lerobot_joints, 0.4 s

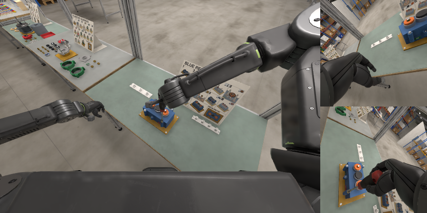R joints 113 22 -117 130 55 -70 109, 417 -11 1147, 0 0 -100, 99 17 0, 25, tips 12 21 104, 21 59 105, 5 57 105, -8 35 47, -18 35 43. L joints 44 87 -71 127 41 -42 50, 421 323 1042, 0 0 -100, -99 17 0, 10, tips 13 -24 105, 13 -56 106, 5 -37 62, -9 -34 55, -18 -33 50. Torso joints 894. Base. Head 0 56. Camera 124 2 1552, 56 0 -83, 0 -100 0
{"right_j1.pos": 112.6, "right_j2.pos": 22.0, "right_j3.pos": -117.4, "right_j4.pos": 130.4, "right_j5.pos": 55.1, "right_j6.pos": -70.0, "right_j7.pos": 108.8, "right_grip.pos": 31, "right_thumb_x.pos": 12.1, "right_thumb_y.pos": 20.7, "right_thumb_z.pos": 103.8, "right_index_x.pos": 20.6, "right_index_y.pos": 59.3, "right_index_z.pos": 105.3, "right_middle_x.pos": 4.6, "right_middle_y.pos": 56.6, "right_middle_z.pos": 104.8, "right_ring_x.pos": -8.1, "right_ring_y.pos": 35.0, "right_ring_z.pos": 47.4, "right_little_x.pos": -18.2, "right_little_y.pos": 34.7, "right_little_z.pos": 43.2, "left_j1.pos": 43.7, "left_j2.pos": 86.7, "left_j3.pos": -70.8, "left_j4.pos": 126.7, "left_j5.pos": 41.5, "left_j6.pos": -42.0, "left_j7.pos": 50.5, "left_grip.pos": 12, "left_thumb_x.pos": 13.0, "left_thumb_y.pos": -23.7, "left_thumb_z.pos": 105.0, "left_index_x.pos": 12.7, "left_index_y.pos": -55.7, "left_index_z.pos": 105.7, "left_middle_x.pos": 5.4, "left_middle_y.pos": -36.7, "left_middle_z.pos": 62.3, "left_ring_x.pos": -8.5, "left_ring_y.pos": -33.9, "left_ring_z.pos": 55.3, "left_little_x.pos": -18.1, "left_little_y.pos": -33.2, "left_little_z.pos": 49.7, "t1.pos": 893.7, "forward.pos": 0.0, "left.pos": 0.0, "turn_left.pos": 0.0, "pan.pos": 0.0, "tilt.pos": 55.9}

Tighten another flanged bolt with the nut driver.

{"right_j1.pos": 112.8, "right_j2.pos": 22.6, "right_j3.pos": -117.7, "right_j4.pos": 130.5, "right_j5.pos": 54.7, "right_j6.pos": -68.6, "right_j7.pos": 106.9, "right_grip.pos": 30, "right_thumb_x.pos": 12.3, "right_thumb_y.pos": 20.5, "right_thumb_z.pos": 103.6, "right_index_x.pos": 20.8, "right_index_y.pos": 59.9, "right_index_z.pos": 105.3, "right_middle_x.pos": 4.5, "right_middle_y.pos": 57.0, "right_middle_z.pos": 104.3, "right_ring_x.pos": -8.1, "right_ring_y.pos": 35.1, "right_ring_z.pos": 47.3, "right_little_x.pos": -18.0, "right_little_y.pos": 34.6, "right_little_z.pos": 43.7, "left_j1.pos": 43.7, "left_j2.pos": 86.7, "left_j3.pos": -70.8, "left_j4.pos": 126.7, "left_j5.pos": 41.5, "left_j6.pos": -41.9, "left_j7.pos": 50.4, "left_grip.pos": 12, "left_thumb_x.pos": 12.8, "left_thumb_y.pos": -23.2, "left_thumb_z.pos": 105.0, "left_index_x.pos": 12.6, "left_index_y.pos": -55.4, "left_index_z.pos": 105.7, "left_middle_x.pos": 5.3, "left_middle_y.pos": -36.0, "left_middle_z.pos": 61.7, "left_ring_x.pos": -8.6, "left_ring_y.pos": -33.9, "left_ring_z.pos": 55.0, "left_little_x.pos": -18.1, "left_little_y.pos": -33.3, "left_little_z.pos": 49.7, "t1.pos": 893.7, "forward.pos": 0.0, "left.pos": -0.1, "turn_left.pos": 0.0, "pan.pos": -0.1, "tilt.pos": 55.9}
